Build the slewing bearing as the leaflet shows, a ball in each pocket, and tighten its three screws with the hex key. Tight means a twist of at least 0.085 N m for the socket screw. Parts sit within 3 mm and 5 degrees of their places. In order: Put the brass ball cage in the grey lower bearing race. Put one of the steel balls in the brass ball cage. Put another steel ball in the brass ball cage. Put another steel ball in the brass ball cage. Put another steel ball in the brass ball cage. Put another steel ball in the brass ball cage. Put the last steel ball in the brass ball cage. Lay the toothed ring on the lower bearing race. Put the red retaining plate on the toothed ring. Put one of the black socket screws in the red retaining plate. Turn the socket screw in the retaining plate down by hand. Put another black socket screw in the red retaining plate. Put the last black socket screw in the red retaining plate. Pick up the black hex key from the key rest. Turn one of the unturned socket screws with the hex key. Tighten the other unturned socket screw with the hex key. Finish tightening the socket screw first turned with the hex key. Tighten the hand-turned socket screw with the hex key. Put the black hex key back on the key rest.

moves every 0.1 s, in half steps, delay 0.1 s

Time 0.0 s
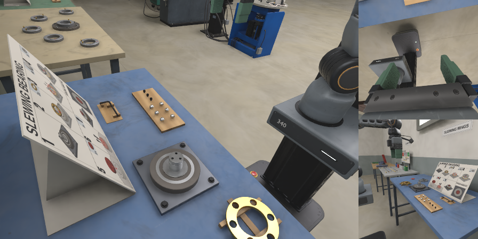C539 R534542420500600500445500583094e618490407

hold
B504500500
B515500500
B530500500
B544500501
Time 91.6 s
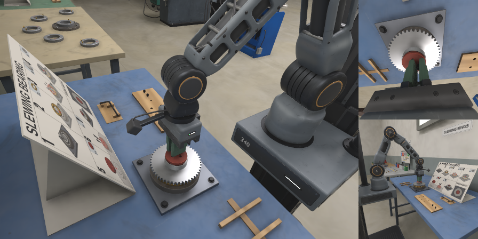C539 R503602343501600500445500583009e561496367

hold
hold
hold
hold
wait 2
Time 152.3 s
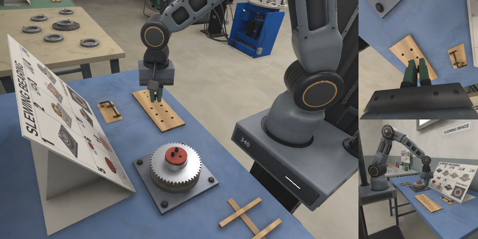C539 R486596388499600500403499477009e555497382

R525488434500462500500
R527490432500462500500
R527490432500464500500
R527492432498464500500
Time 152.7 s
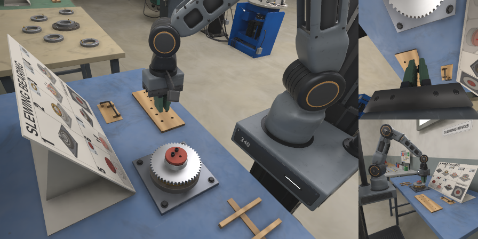C539 R492594374500600500412500452009e560495378

R529494430498462500500
R531496428500462500500
R533498426500464498500
R534498422500464498500
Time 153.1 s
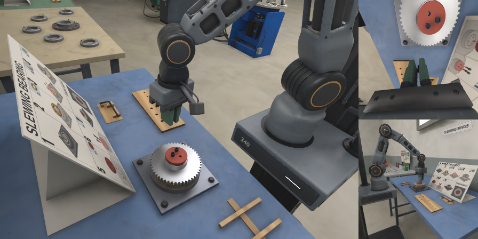C539 R498593359499600500429500430009e565493374

R534502422498464500500
R530510424498470500500
R525518430498478500500
R518522451500484500500
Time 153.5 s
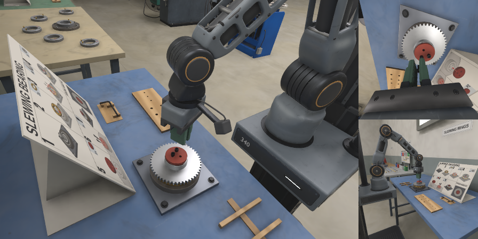C539 R505594343500600500447500415009e567493370

R510524475500490500500
R503520492
R500516500
hold
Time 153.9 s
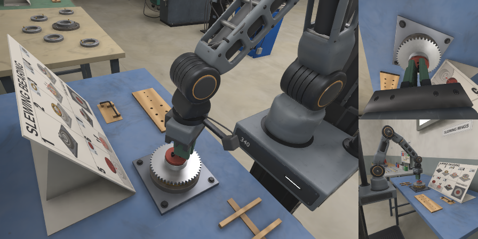C539 R507599338500600500452500412009e565494367

hold
R500500500
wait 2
R502502500
R504502498
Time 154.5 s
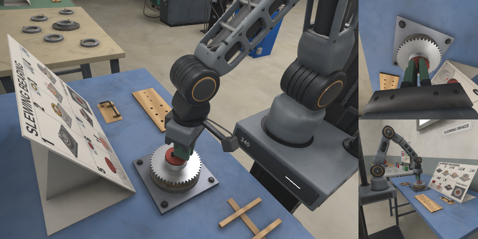C539 R507599338500600500452500412009e565494366

R506502498
R504500498
hold
hold
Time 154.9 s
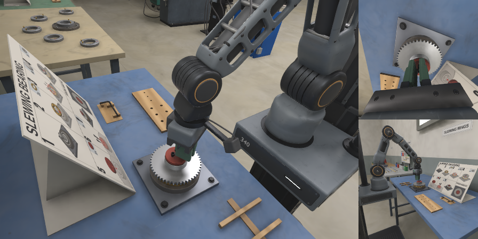C539 R508600338500600500452500412009e565494366

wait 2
R500502500
hold
R500502500
R500502500
R500504500
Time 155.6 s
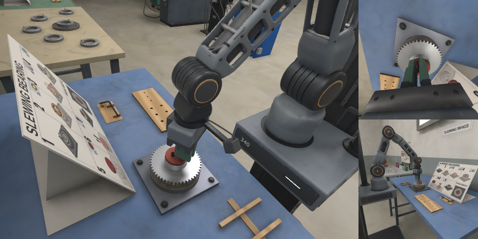C539 R508600338500600500452500412009e565494366

R500504500
R500504500
R500504500
R500504500
